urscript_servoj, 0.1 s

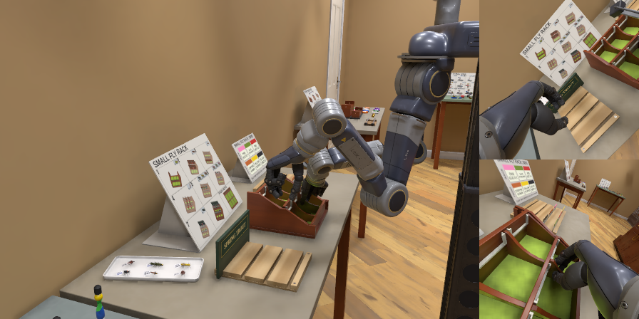R joints -80 39 50 58 -71 -101 134, 413 23 63, 31 -7 -95, -3 -100 7, 1, tips 15 38 124, 24 54 125, 6 54 125, -10 42 56, -22 42 51. L joints 46 21 5 113 34 -112 -46, 376 394 219, 0 0 -100, -97 24 0, 24, tips 15 -27 124, 23 -66 126, 7 -66 125, -10 -40 66, -22 -39 59. Torso joints 722. Base. Camera 112 1344 576, 37 -89 -26, -93 -38 0
servoj([-1.3944, 0.6782, 0.8759, 1.0169, -1.2377, -1.7560, 2.3390]) # right
rq_move(253) # right
set_thumb([0.015, 0.038, 0.124]) # right
set_index([0.024, 0.054, 0.125]) # right
set_middle([0.006, 0.054, 0.125]) # right
set_ring([-0.010, 0.042, 0.056]) # right
set_little([-0.022, 0.042, 0.051]) # right
servoj([0.8008, 0.3682, 0.0873, 1.9679, 0.5958, -1.9535, -0.7952]) # left
rq_move(192) # left
set_thumb([0.015, -0.027, 0.124]) # left
set_index([0.023, -0.066, 0.126]) # left
set_middle([0.007, -0.066, 0.125]) # left
set_ring([-0.010, -0.040, 0.066]) # left
set_little([-0.022, -0.039, 0.059]) # left
set_torso([0.722])
set_base([0.000, 0.000, 0.0000])

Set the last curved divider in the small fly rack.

servoj([-1.3884, 0.6753, 0.8765, 1.0002, -1.2341, -1.7446, 2.3520]) # right
rq_move(255) # right
set_thumb([0.017, 0.056, 0.117]) # right
set_index([0.022, 0.044, 0.121]) # right
set_middle([0.005, 0.045, 0.121]) # right
set_little([-0.021, 0.042, 0.050]) # right
rq_move(191) # left
set_index([0.023, -0.067, 0.126]) # left
set_ring([-0.010, -0.040, 0.065]) # left
